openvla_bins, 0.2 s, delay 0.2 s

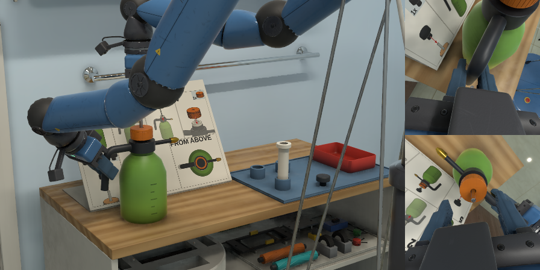R -143 -67 1494, 1 97 26, -7 26 -96, 70. L -218 82 1486, 46 54 71, 75 20 -63, 22. Base. Camera 594, -1 -97 -26

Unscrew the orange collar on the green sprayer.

128 148 133 128 128 128 169 128 128 128 128 128 128 1 128 128 128
